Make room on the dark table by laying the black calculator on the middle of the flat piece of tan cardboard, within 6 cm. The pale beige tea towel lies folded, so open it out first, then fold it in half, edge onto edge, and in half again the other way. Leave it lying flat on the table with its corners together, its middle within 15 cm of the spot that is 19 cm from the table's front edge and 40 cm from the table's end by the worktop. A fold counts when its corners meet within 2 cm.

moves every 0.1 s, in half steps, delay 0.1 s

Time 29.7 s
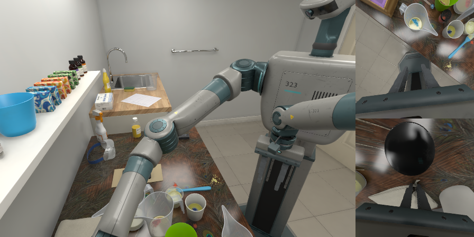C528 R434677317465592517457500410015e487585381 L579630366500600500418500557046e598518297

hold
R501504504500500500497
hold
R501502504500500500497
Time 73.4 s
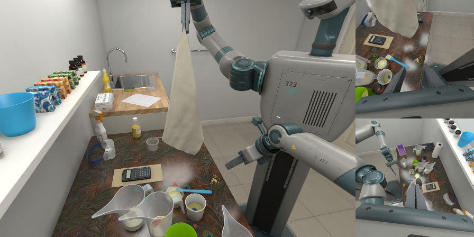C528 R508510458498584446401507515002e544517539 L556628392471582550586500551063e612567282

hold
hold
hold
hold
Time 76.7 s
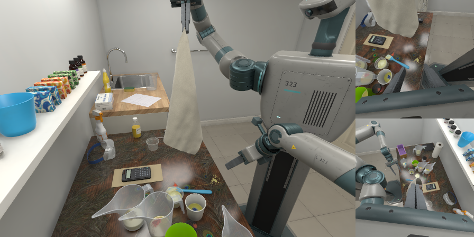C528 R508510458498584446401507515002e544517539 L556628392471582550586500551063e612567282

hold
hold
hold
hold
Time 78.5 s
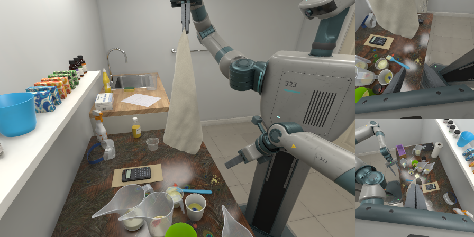C528 R508510458497584446401507516002e544517539 L556627392471581550586500551063e612567282

R502496475496528501500e483508499 L462388529515500508500
R499496474496528501500e482508497 L463388531516500510500
R501498473496528501500e496500498 L463390534516500510500
R501498473497528500500e497494497 L464390538516500510500
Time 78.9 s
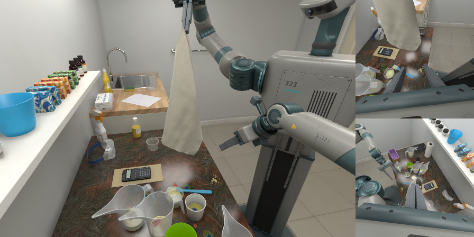C528 R508510453487583446406507534002e543518539 L548606398466575557586500551063e609558283

R502498475497528500500e493492495 L465392545516502510496
R502498475497528500500e497490497 L466396552519502510500
R501498476496528501500e496490495 L467398560520500512497
R501498476496528501500e492490494 L466400562520500512500
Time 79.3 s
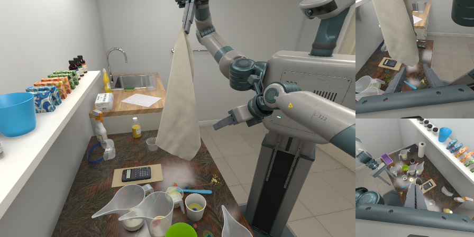C528 R507510449479582447412508547002e543516539 L542590404463568563586500550059e604551286

R501496476496528501500e488490492 L469404560519500513500
R502498477496528498500e498482491 L479432544
R501496476496528498500e498478491
R503498476497528500500e491478489
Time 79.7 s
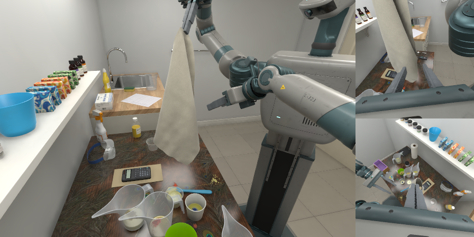C528 R507510445470581450422509561002e542514538 L537574415459558570586500550057e598548290

R504498473496528501500e480482486
R502498475496528501500e483480486
R501498476497528500500e497472487
R500498479497528500500e500466484
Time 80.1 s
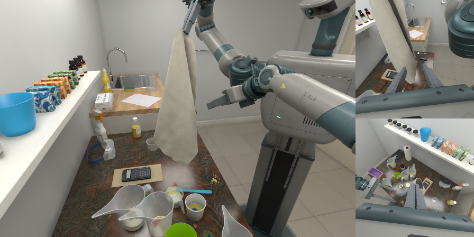C528 R506510440461580455435511575002e541510536 L536573415459558571586500550057e598548291

R503498479497526500500e497468484
R504496486497518500500e493480488
Re492492494 L503498500
hold
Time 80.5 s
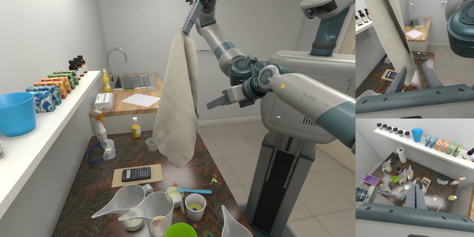C528 R506510436456580460446512583002e541504533 L536573415459557571586500550057e598548291

hold
hold
hold
hold
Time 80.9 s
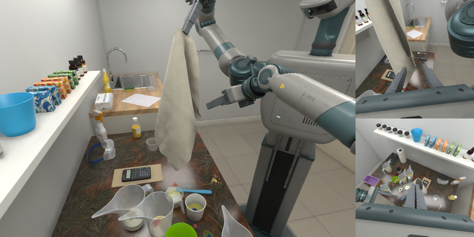C528 R506510437456580460446512583002e540504533 L536573415459558571586500550057e598548291

hold
hold
hold
hold
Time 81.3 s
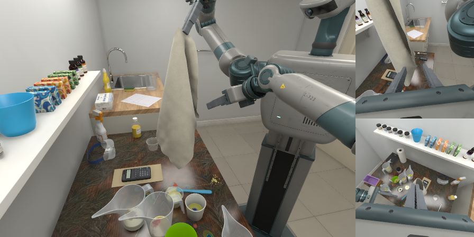C528 R506510436456580460446512584002e540504533 L536573415459558571586500550057e598548291

hold
hold
hold
hold
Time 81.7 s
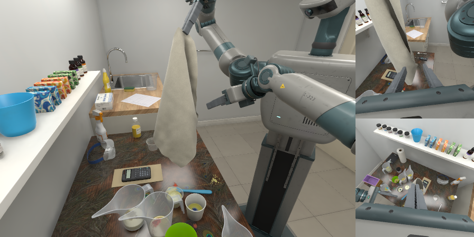C528 R506510436456580460446512583002e540504533 L536573415459558571586500550057e598548291

hold
hold
hold
hold
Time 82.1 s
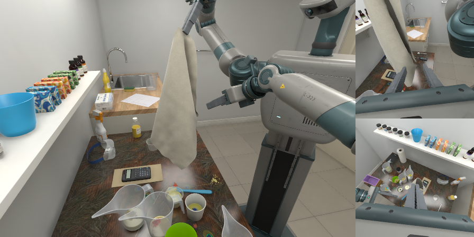C528 R506510436456580460446512583002e540504533 L536573415459558571586500550057e598548291

hold
hold
hold
hold
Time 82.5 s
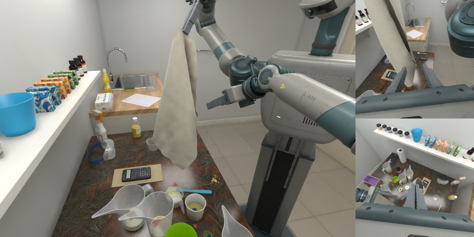C528 R506510436456580460446512583002e540504533 L536573415459558571586500550057e598548291

hold
hold
hold
hold
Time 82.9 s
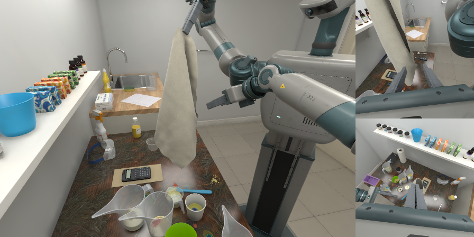C528 R506510436456580460446512583002e540504533 L536573415459558571586500550057e598548291

hold
hold
hold
hold
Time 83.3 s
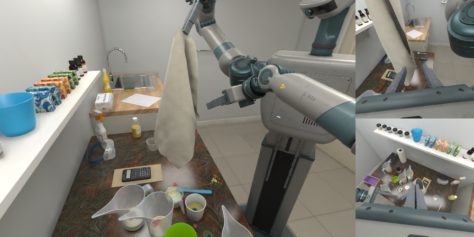C528 R506510436456580460446512583002e540504533 L536573415459558571586500550057e598548291

hold
hold
hold
hold
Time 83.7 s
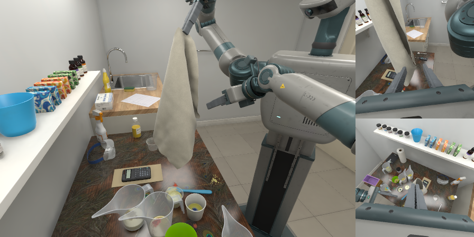C528 R506510436456580460446512583002e540504533 L536573415459558571586500550057e598548291

hold
hold
hold
hold
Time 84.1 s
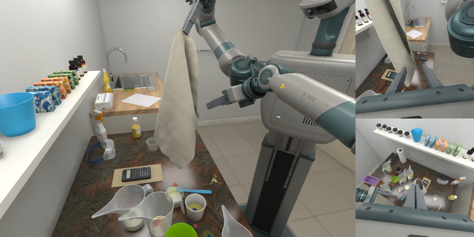C528 R506510436456580460446512583002e540504533 L536573415459558571586500550057e598548291

hold
hold
hold
hold
